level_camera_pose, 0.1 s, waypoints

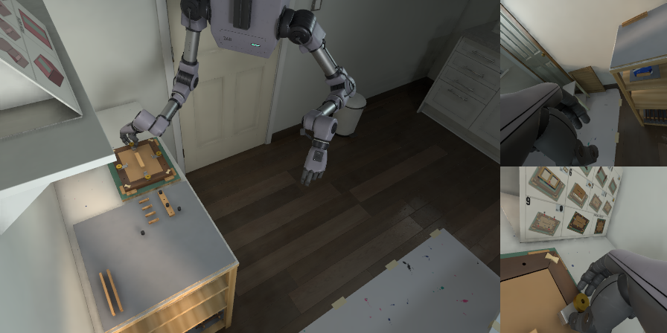R -495 1085 1107, -3 100 2, -88 -4 48, 34, tips 15 22 124, 23 71 125, 5 70 126, -11 41 61, -27 39 56. L 301 940 822, -1 100 0, 31 1 95, 34, tips 15 -23 124, 23 -71 125, 5 -71 125, -11 -40 66, -27 -38 60. Base. Camera 1142, 6 73 68, 100 -8 0
R376771527497600502412496548034t500500500i500500500m500500500r500500500l500500500 L575735456499600500531501595034t500500500i500500500m500500500r500500500l500500500 B500500500

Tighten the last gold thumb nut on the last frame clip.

Rt501500500r500499504l500499502 L575735456499600499532501595034m500500499l500500499
